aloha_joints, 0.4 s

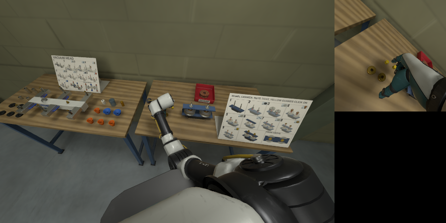R joints 24 -8 81 -26 -72 30, 566 -224 66, 0 0 -100, 88 -47 0, 71, tips 15 -12 123, 15 105 124, 6 43 75, -10 41 66, -22 39 59. Torso joints 443. Base. Head -22 50. Camera 64 -32 692, 59 -24 -77, -37 -93 0
[0.410, -0.134, 1.411, -0.448, -1.251, 0.521, 0.74, 0.015, -0.012, 0.123, 0.015, 0.105, 0.124, 0.006, 0.043, 0.075, -0.010, 0.041, 0.066, -0.022, 0.039, 0.059, 0.443, 0.000, 0.000, 0.000, -0.384, 0.872]

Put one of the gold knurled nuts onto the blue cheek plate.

[0.401, -0.122, 1.363, -0.444, -1.199, 0.544, 0.43, 0.015, 0.010, 0.124, 0.015, 0.084, 0.125, 0.006, 0.043, 0.075, -0.010, 0.041, 0.065, -0.021, 0.039, 0.059, 0.443, 0.000, 0.000, 0.000, -0.384, 0.872]
